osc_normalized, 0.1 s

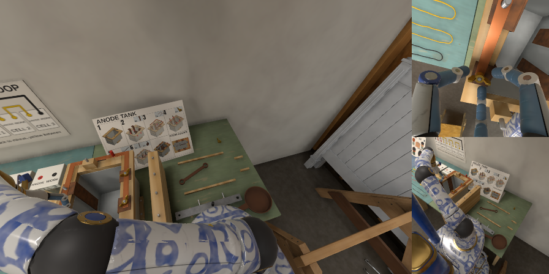R 298 526 227, 0 0 -100, -23 -97 0, 41, tips 0 -29 144, 23 18 144, -22 16 145. Base. Camera 16 129 773, 64 -19 -74, -29 -96 0

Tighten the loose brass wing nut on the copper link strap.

[0.002, 0.002, 0.002, 0.000, 0.000, 0.346, 0.37, 0.000, 0.004, 0.007, 0.001, -0.007, 0.002, 0.000, 0.000, 0.000, 0.000, 0.000, 0.000]
